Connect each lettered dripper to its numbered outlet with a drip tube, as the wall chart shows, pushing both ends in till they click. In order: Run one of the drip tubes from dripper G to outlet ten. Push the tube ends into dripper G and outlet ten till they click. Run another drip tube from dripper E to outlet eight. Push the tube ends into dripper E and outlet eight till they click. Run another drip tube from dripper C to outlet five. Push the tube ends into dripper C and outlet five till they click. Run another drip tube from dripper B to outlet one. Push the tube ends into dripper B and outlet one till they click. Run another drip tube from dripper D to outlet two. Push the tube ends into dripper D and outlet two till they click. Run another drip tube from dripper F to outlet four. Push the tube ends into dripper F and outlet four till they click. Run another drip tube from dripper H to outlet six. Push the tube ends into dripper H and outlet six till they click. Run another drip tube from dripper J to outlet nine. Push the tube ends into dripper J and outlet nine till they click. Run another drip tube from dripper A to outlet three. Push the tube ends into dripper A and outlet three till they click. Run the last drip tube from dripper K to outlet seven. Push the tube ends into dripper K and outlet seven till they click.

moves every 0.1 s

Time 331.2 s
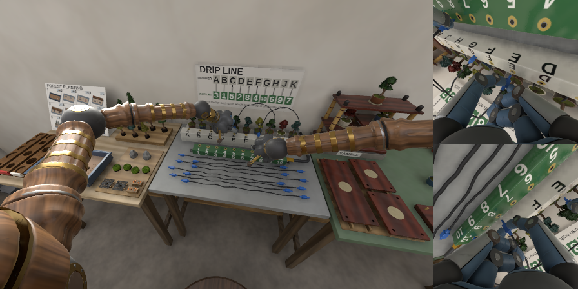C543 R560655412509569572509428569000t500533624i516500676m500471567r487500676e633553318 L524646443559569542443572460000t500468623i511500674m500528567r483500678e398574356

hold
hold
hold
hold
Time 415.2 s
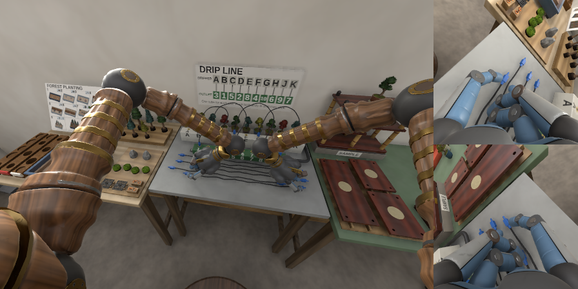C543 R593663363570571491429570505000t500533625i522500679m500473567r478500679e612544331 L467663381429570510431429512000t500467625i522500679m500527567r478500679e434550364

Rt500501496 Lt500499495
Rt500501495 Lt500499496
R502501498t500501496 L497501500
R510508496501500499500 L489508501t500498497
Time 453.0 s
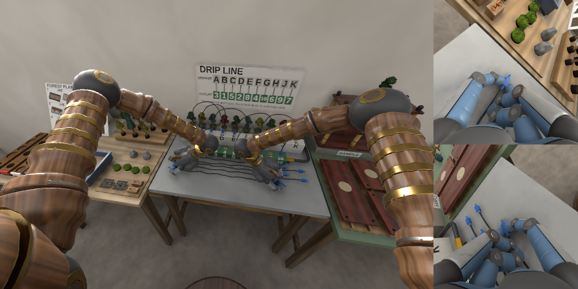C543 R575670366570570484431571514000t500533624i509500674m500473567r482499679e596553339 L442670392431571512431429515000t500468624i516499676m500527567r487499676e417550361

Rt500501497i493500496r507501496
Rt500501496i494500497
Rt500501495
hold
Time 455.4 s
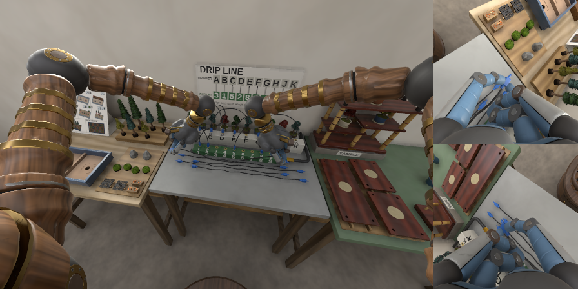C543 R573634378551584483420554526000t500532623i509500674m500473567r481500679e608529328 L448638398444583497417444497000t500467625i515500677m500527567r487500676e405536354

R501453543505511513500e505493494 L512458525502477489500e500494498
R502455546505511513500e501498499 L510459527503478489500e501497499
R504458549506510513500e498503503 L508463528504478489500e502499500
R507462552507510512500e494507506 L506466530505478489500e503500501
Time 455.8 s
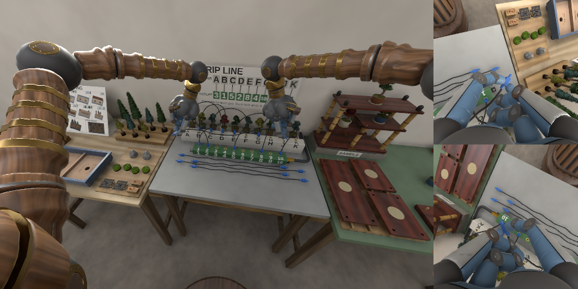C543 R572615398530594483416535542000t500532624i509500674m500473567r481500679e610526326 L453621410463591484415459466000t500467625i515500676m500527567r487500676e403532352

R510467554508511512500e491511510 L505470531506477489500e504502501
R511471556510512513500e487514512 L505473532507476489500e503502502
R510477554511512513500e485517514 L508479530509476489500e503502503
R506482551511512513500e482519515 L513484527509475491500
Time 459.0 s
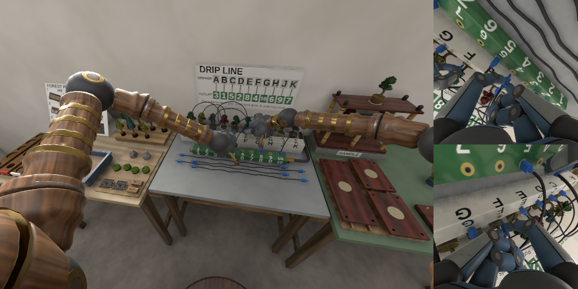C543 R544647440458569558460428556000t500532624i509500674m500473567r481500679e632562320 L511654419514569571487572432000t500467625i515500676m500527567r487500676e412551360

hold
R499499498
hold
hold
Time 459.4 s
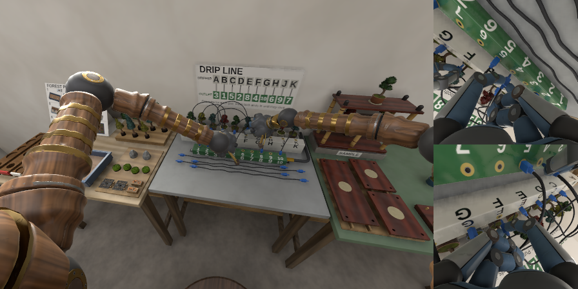C543 R543647440458569558460428556000t500532624i509500674m500473567r481500679e632562319 L511655419514569571487572432000t500467624i515500676m500527567r487500676e412551360

hold
hold
hold
hold
hold
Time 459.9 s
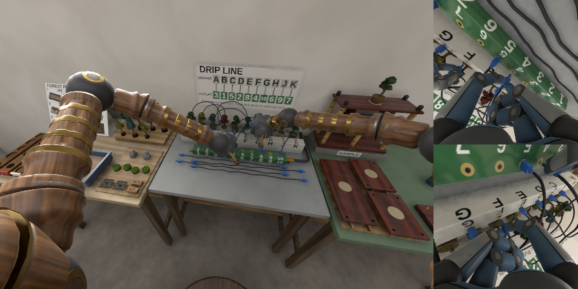C543 R543647440458569558460428556000t500532624i509500674m500473567r481500679e632562319 L511655419514569571487572432000t500467625i515500676m500527567r487500676e412551360

hold
R498502498503500497500 L499502500500500499500
R496505497505500494500 L498505500
R496505497504500496500e494500505 L498505499501500499500
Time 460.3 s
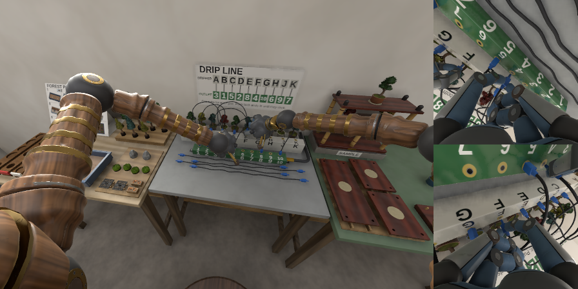C543 R543648440460569561456428554000t500532624i509500674m500473567r481500679e632562320 L511656420515569571487572432000t500467625i515500676m500527567r487500676e412552360

R498503499e495501504 L499503499
R500503499e497505503 L499503499
R500504498 L500504499
R500503498
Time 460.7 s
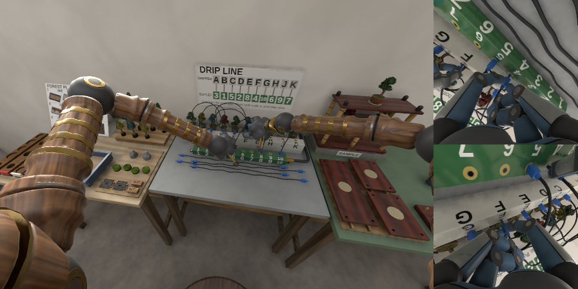C543 R543650440461568562456427552000t500532624i509501674m500473567r481501679e632563320 L511658420515568571488573433000t500467625i515500676m500527567r487500676e411555360

hold
hold
L499500500
hold
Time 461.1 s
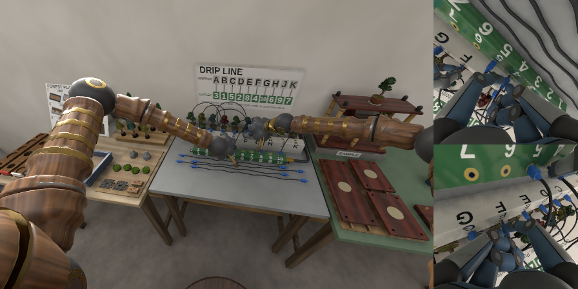C543 R543650440461568562456427552000t500532624i508501673m500473567r481501679e632563321 L511658420515568571488573433000t500467625i515499676m500527567r488499676e411555360

R499502499500500500500
hold
hold
hold
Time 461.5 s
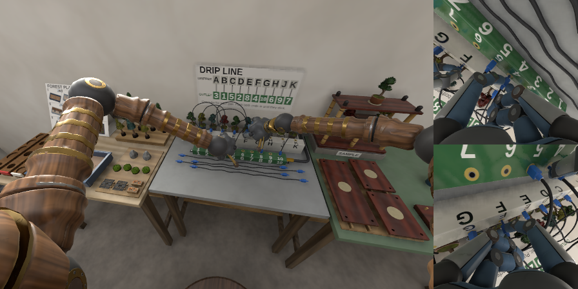C543 R543650440461568562455427552000t500532624i508501673m500473567r480501679e632564321 L511658420515568571488573433000t500467624i515499676m500527567r488499676e411555360

hold
hold
hold
hold
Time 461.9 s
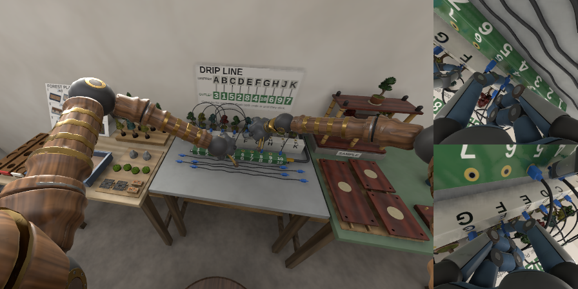C543 R543650440461568562455427552000t500532624i508501673m500473567r480501679e632564321 L511658420515568571488573433000t500467625i515499676m500527567r488499676e411555360

hold
hold
hold
R499501498 L500500498500500501500
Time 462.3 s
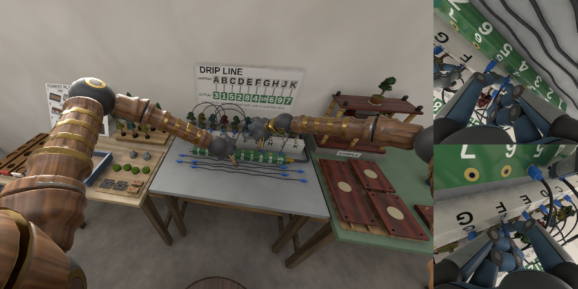C543 R543650440461568562455427552000t500532624i508501673m500473567r480501679e632564321 L510658420515568571488573433000t500467624i515499676m500527567r488499676e411555360

L500501498500500502500
R499502498 L500502498500500502500
R498503498 L500503499
R498504498 L500505499
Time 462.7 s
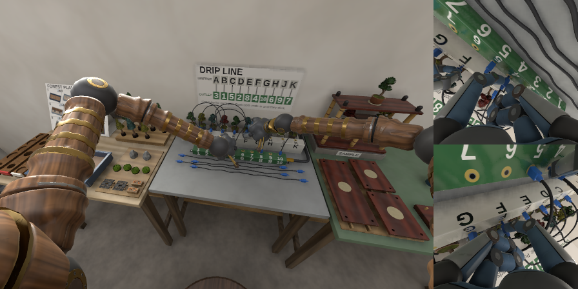C543 R543651440461568562455427552000t500532624i508501673m500473567r480502679e632564321 L511659419514569571486573433000t500467625i515499676m500527567r488499676e413555361

R499505498499500500500 L499505500
R499503499 L499502500e505501501
R499501499 L499500500
hold
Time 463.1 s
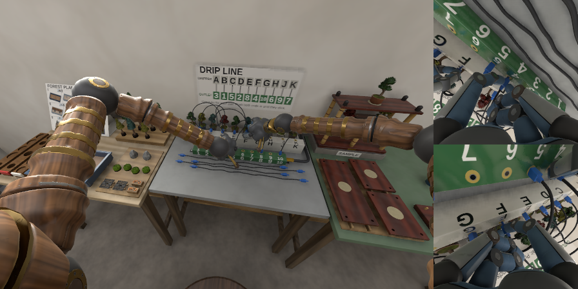C543 R543651440462569562455428552000t500532624i507501673m500473567r480503679e631563321 L511659419514569571486573433000t500467625i515498676m500527567r488498675e413555361

hold
hold
hold
hold
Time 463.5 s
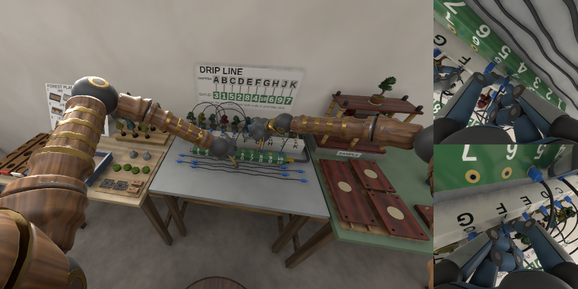C543 R543651440462569562455428553000t500532624i507501673m500473567r480502679e631563321 L511659419514569571486573433000t500467625i515499676m500527567r488498675e413555361

hold
hold
hold
Rt500501495i494499499r505498500
Ri490498494r512497494
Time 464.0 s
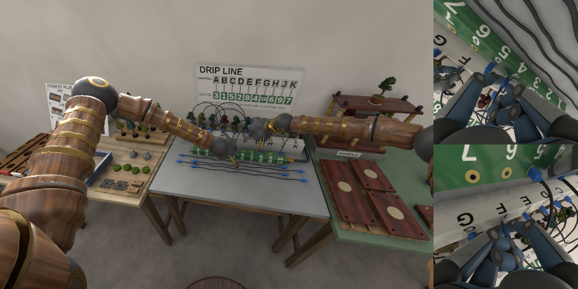C543 R543651440462569562455428553000t500532624i506501673m500473567r479502681e631563321 L511659419514569571486573433000t500467625i515499676m500527567r488499675e413555361

Rt500502496r513497493
Rt500502497i493498494r514498492
Rt500502498
Rt500502497i493499495
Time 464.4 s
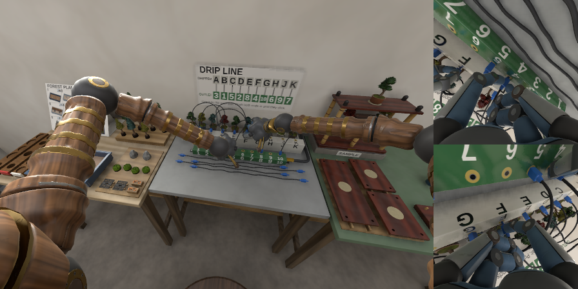C543 R543651440462569562455428553000t500532625i506501672m500473567r480502679e631563321 L511659419514569571486573433000t500467624i515499676m500527567r488499675e413555361

Rt500501495
hold
hold
R499502498
R499503497500501501500
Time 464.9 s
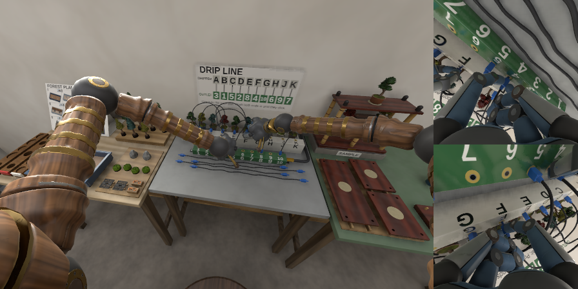C543 R543651440462569562455428553000t500532624i506501672m500473567r480502679e631563321 L511659419514569571486573433000t500467624i515499676m500527567r488499675e413555361

R499504497
R499504498500500501500
R498505498
R499506498
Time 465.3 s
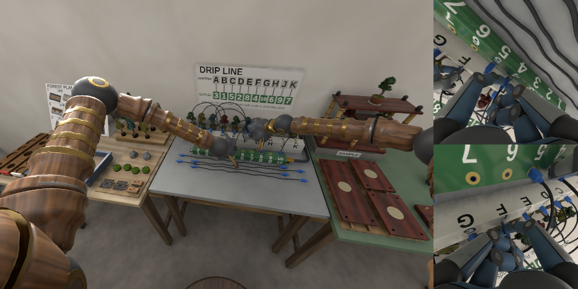C543 R543651440461568562455427552000t500532624i506502672m500473567r480504679e632565320 L511659419514569571486573433000t500467625i515499676m500527567r488499675e413555361

R499504498
R499502498
hold
hold
Lt500499496i506500500r494500500
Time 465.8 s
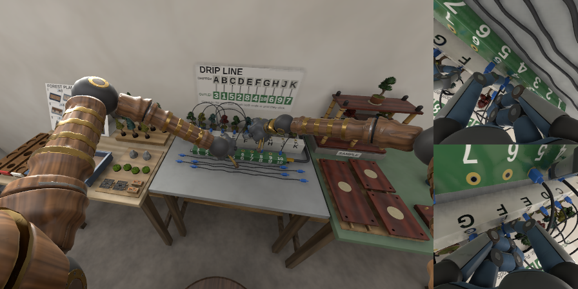C543 R543651439461568562455427552000t500532624i506502672m500473567r480503679e632565320 L511659419514569571486573433000t500467624i515499676m500527567r488499675e413555361

Lt500499495
Lt500499496
Lt500498497i506500500r494500500
Lt500498497i504501501r493501502
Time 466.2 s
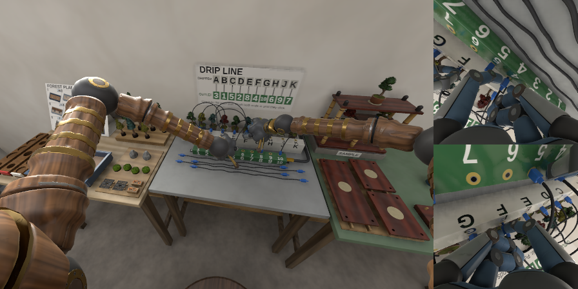C543 R543651439461568562455427552000t500532624i507501672m500473567r480503679e632565320 L511660419514569571486572433000t500467625i522499676m500527567r481499675e413555361

Li502501502r495501503
Li498501501r499501502
Li498500501r501501502
Lt500499496i499500501
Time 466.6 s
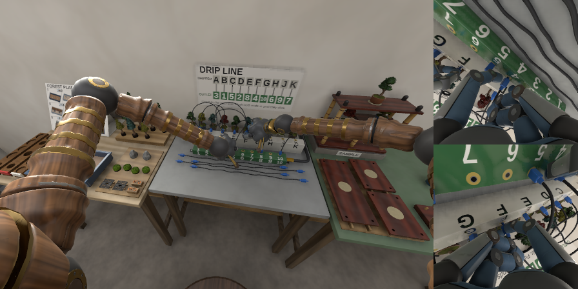C543 R543651439461568562455427552000t500532624i507501672m500473567r480503679e632565320 L511660419514569571486572433000t500467625i522500678m500527567r477500678e413555361

Lt500499495
Lt500499496
hold
Rt500502497i506500501r501500500 Lt500498497
Rt500502498r501500500
R498502498t500502496
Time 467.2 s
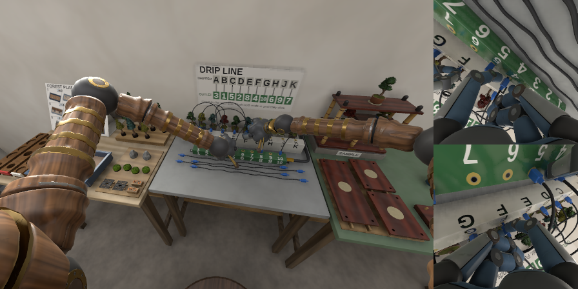C543 R543652439461568562455427552000t500532625i510502672m500473567r479505680e632565320 L511660419514569571486572433000t500467625i523500679m500527567r478500679e413555361

Rt500501495i506500500r501497500
Ri506500500r501495499
Rt500501495i506500500r502494499 Lt500499496
R499501498i507500502r503493498 Lt500499495
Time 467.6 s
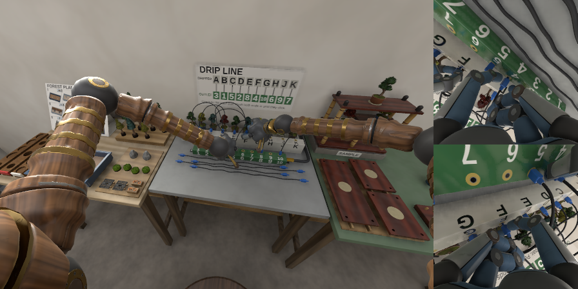C543 R543652439461568562455427552000t500532624i517502673m500473567r479503680e632565320 L511660419514569571486572433000t500467625i523500679m500527567r478500679e413555361

Rt500502496i507500502r504494498 Lt500499496
Rt500502497r505495498
Rt500502497r505498498 Lt500498497
Rt500502497r504500499
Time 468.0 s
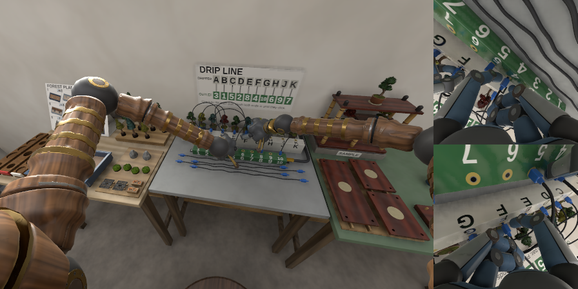C543 R543652439461568562455428552000t500532625i523502675m500473567r481501679e632565320 L511660419514569571486572433000t500467625i523500679m500527567r478500679e413555361

Rr503503500
Rr502504500
Rr501503500
Rt500501495r500499500 Lt500499496
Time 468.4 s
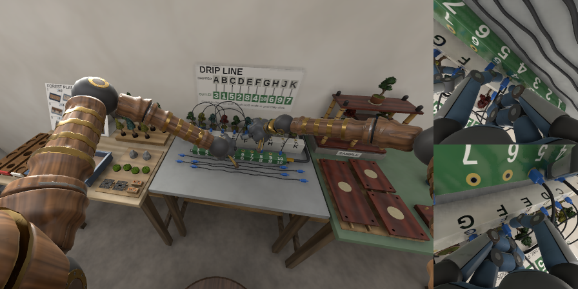C543 R543652439461569562455428552000t500533625i524502675m500473567r481507679e632565320 L511660419514569571486572433000t500467625i523500679m500527567r478500679e413555361

R499499499r500497500 L500498499t500499495
R499490503496501503500r499496500e495497504 L500490502498500500500t500499496e501501500
R499481506493501505500t500502497i499500501r499496500e494497504 L501483505497500499500e500487498
R498484504i497499501r498497500e496500503 L501487503t500498497
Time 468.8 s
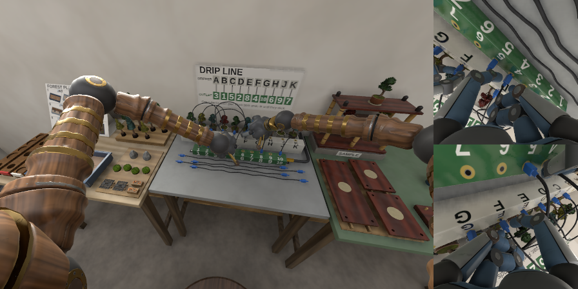C543 R543648441460570559458429557000t500532625i524502675m500473567r480504679e631563321 L511656420514570570486571431000t500467625i523500679m500527567r478500679e413552360

R498494500t500502497i496499501r498497500 L501495500
Ri497499501
Ri499499502
Ri501499502
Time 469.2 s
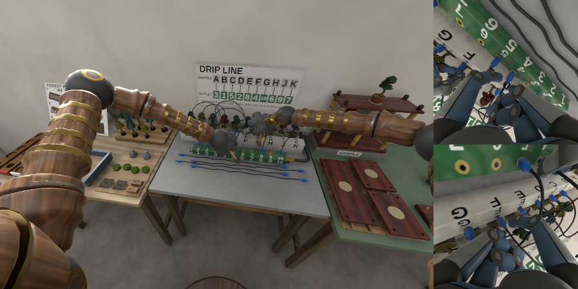C543 R542646441459570558459429557000t500533625i521500677m500473567r478501679e631562321 L511654421514571569486571431000t500467625i523500679m500527567r478500679e413550360

Rt500501495i502500502 Lt500499496
L499499499t500499495
Lt500499496
Rt500502497 L499499499
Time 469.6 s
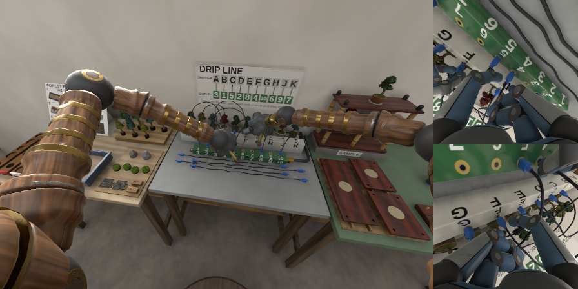C543 R542646441459570558459429557000t500533625i522500679m500473567r478501679e631562321 L511654421514571569486571431000t500467625i523500679m500527567r478500679e413550360

Lt500498497
Rt500502497
hold
Li494500500r506500500
hold
Rt500501495 Lt500499496i494500500r506500499
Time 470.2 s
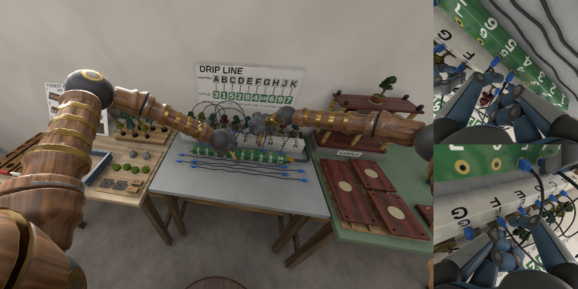C543 R542646441459570558459429557000t500533625i522500679m500473567r478501679e631562321 L511654421514571569486571431000t500467625i518500679m500527567r483500679e413550360

Lt500499495i493500498r508500497
Rt500501496 Lt500499496i492500497r509500497
Li491500497r508500497
Rt500502497 Lt500498497i491500496r509500496
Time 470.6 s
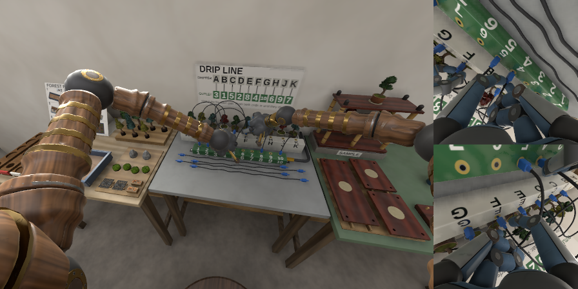C543 R542646441459570558459429557000t500533625i522500679m500473567r478501679e631562321 L511654421514571569486571431000t500467625i512500678m500527567r489500677e413550360

Rt500502497 Li491501496r510500495
Li490501495r511500494
R500499499 Lt500499496r512499493
hold
Rt500501496 Lt500499495i491501495
Rt500501495 Lt500499496
Rt500501496i494500500r506499499
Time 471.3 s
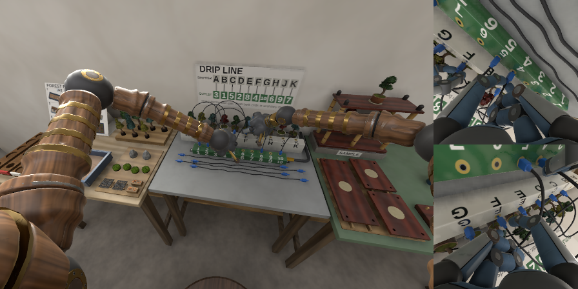C543 R542646441459570558459429557000t500533624i522500679m500473567r478501679e631562321 L511654421514571569486571431000t500468625i511500678m500527567r490500677e413550360

hold
Rt500502497i494500500r507500499
Rt500502497i492500498r508500498
Ri491500497r508500497
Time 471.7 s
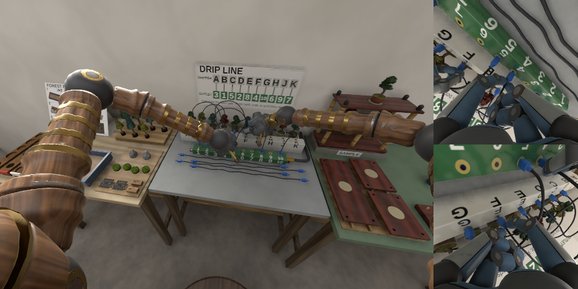C543 R542646441459570558459429557000t500533626i514500678m500473567r487500678e631562321 L511654421514571569486571431000t500467624i511500678m500527567r490500677e413550360

Ri490500496r509500496
Ri490500495r510500495
Rt500501496i490499494
hold
hold
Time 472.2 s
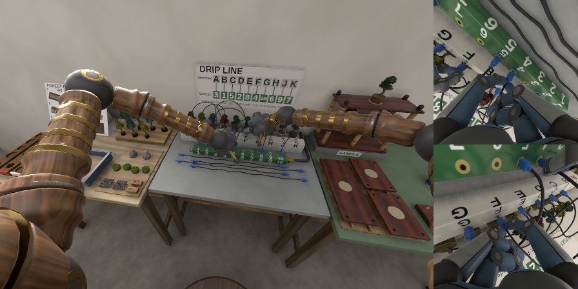C543 R542646441459570558459429557000t500533625i511500678m500473567r489500677e631562321 L511654421514571569486571431000t500468624i511500678m500527567r490500677e413550360

R500501498t500502497i490500494 L499502499
R500506497 L499506499
R501509496 L499509498
R501512497499499500500 L499512498
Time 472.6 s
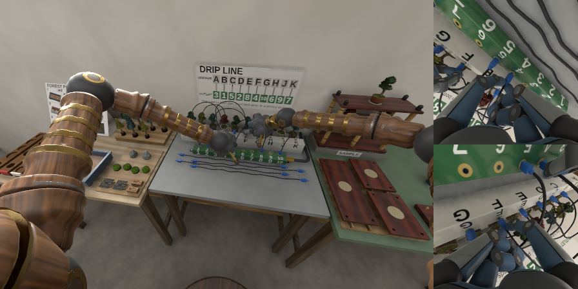C543 R543647441459570558459429557000t500533625i511503677m500473567r489503677e632564321 L511656421514570570486571431000t500468624i512496678m500527567r490496677e413552361

R501513498 L499514498
R501514498t500501496 L500514498498500501500
R501513498t500501497 L500512498t500498497r510509495
R501513498 L499513497t500499495r511509494
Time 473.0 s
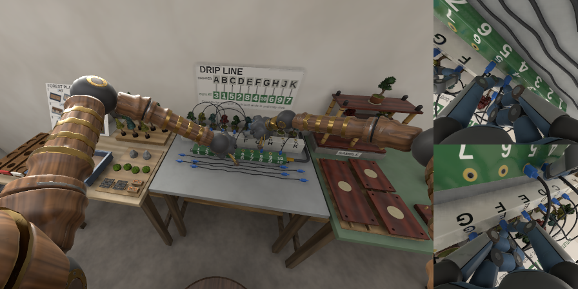C543 R543650441458570558459428556000t500533625i511508677m500473567r489507677e632566321 L511659421514571570486571431000t500467624i512492677m500527567r490493677e413554362

R500514499 L499513498r512509493
Rt500501496 Lr512509493
Lt500498496r512509493
Lt500498497
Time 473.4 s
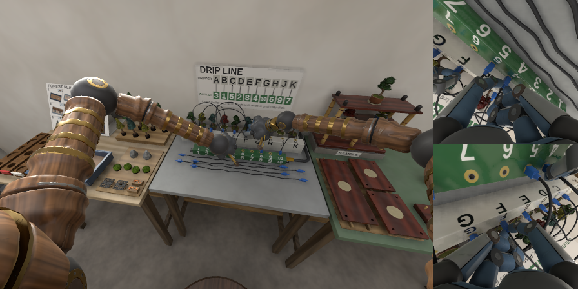C543 R544650442458570558459428556000t500533624i511509676m500473567r489509677e632567322 L511659421514570570486571431000t500468625i511490677m500527567r490490676e413555362

hold
hold
hold
R499505500497501498500 L500503500
R498499501 L500497501497500500500e503494500
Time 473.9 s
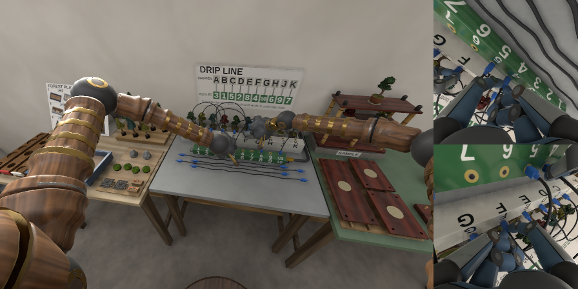C543 R543650441458570558459429557000t500532624i511509676m500473567r489508677e632566322 L511659421514571569486571431000t500467624i512491677m500527567r490492676e413555362

R498499501 L500497500e502493500
hold
R500502498t500501496 Lt500498497r509508496
Rt500502497i490496495 Lr509509495
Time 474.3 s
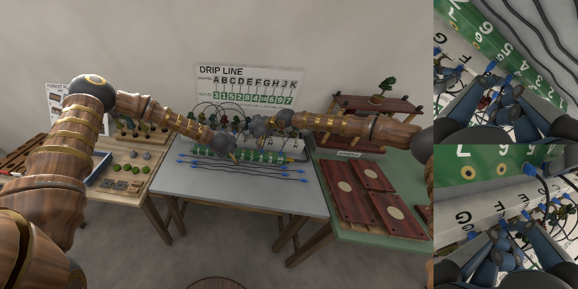C543 R543649441459571557458430558000t500533625i511504677m500473567r489504677e631565321 L511658421514572568486570430000t500467625i512496678m500527567r489496677e413553361

Rr510497495 L499501498t500499495i506500501r494505501
Lt500499496r494503501
Rt500501496 Lt500499495i506499500r494501501
Lt500499496i506499500r494497500
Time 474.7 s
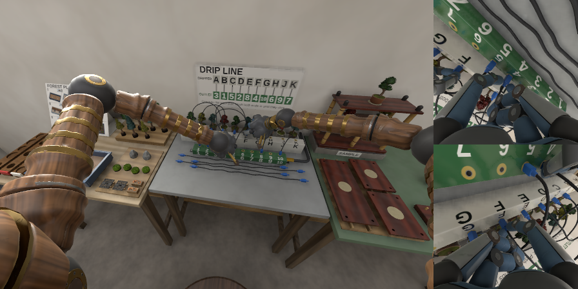C543 R543649441459571557458430558000t500533624i511504677m500473567r489504678e631565321 L511658420514572568486569429000t500467624i517496678m500527567r484500678e413553360

Lt500498497i506501500r494498500
Li504503500r494500500
Lt500498497i502504501r497502501
hold
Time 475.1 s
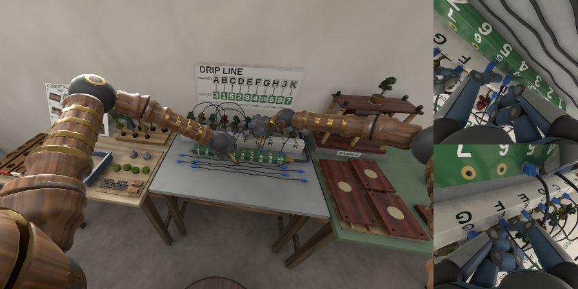C543 R543649441459571557458430558000t500532625i511504677m500473567r489504678e631565321 L511658420514572568486569429000t500467626i522498678m500527567r478499678e413553360

hold
Lt500499495
Li500501500
Lt500499496
hold
Ri506500501r494500501 Lt500498497
Rt500502497
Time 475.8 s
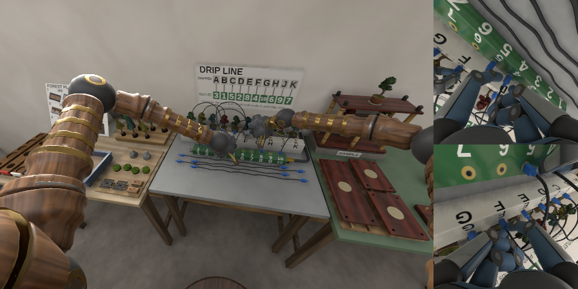C543 R543650441459572557458430558000t500532625i512505677m500473567r488504678e631565321 L511658420514572568486569429000t500467625i523500679m500527567r478500678e413553360

hold
Rt500501495i506498500r494499500
Rt500501496i506498500r494499500
Rt500501495i506499500r494500500 Lt500499496
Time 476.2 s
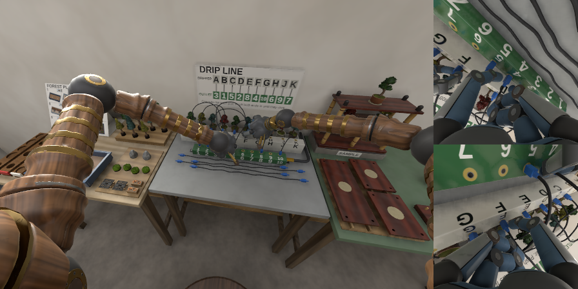C543 R543650440459572556458430558000t500532624i519504677m500473567r481504678e631565321 L511659420514572568486569429000t500467625i523500679m500527567r478500678e413553360

Ri505498500r496498500 Lt500499495
Rt500501496i502498501r499497500 Lt500499496
Rt500502497i500498501
Rt500502497i499498501r500498501 Lt500498497
Rt500502497
